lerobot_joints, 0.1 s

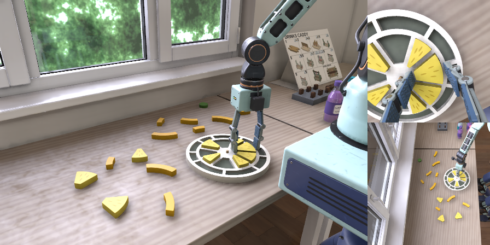R joints -125 -51 -131 130 -75 38 72, 381 -75 44, 0 0 -100, -35 -94 0, 62. Torso joints 353. Base. Camera -126 521 466, 74 -53 -42, -58 -81 0
{"j1.pos": -124.6, "j2.pos": -51.2, "j3.pos": -131.0, "j4.pos": 129.5, "j5.pos": -74.8, "j6.pos": 37.5, "j7.pos": 72.2, "grip.pos": 45, "t1.pos": 353.0, "forward.pos": 0.0, "left.pos": 0.0, "turn_left.pos": 0.0}

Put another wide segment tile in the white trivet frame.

{"j1.pos": -123.7, "j2.pos": -50.3, "j3.pos": -129.7, "j4.pos": 129.8, "j5.pos": -73.4, "j6.pos": 38.1, "j7.pos": 71.1, "grip.pos": 45, "t1.pos": 353.1, "forward.pos": 0.0, "left.pos": 0.0, "turn_left.pos": 0.0}
